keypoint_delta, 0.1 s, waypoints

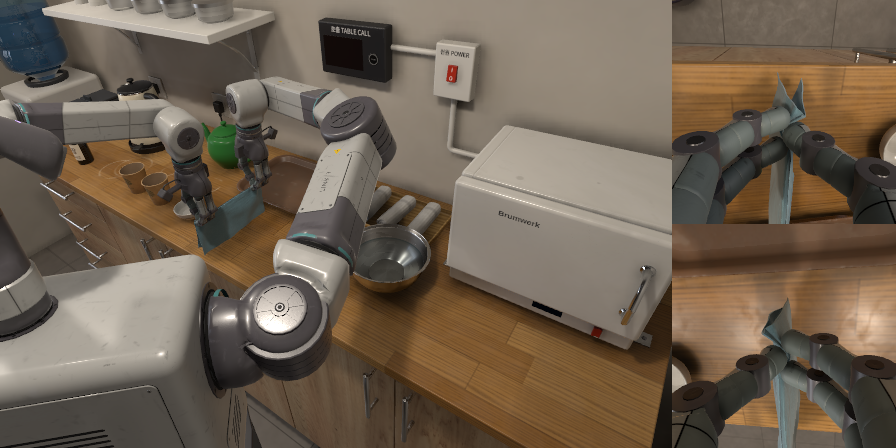R -260 602 947, -12 99 9, 78 15 -61, 0, tips 0 -7 146, 12 7 147, -12 5 147. L -368 600 808, -11 99 9, -78 -15 61, 0, tips 0 8 145, 12 -4 146, -12 -5 147. Camera 727, -5 62 78, 100 8 0

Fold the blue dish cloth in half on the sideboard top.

R519519481498499502505501497t500508497i500495498m500495498 L518519481499500501506501496t500494498i500503499m500505498
